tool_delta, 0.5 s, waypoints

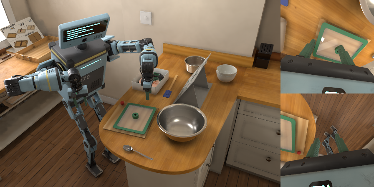R -412 913 1163, 0 100 1, -98 0 -21, 46. L 2 952 1286, 0 100 1, -21 1 -98, 70. Base. Camera 1107, -3 59 81, 100 6 0

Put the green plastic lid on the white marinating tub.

R500500500 L416589531500501517500 B500500500
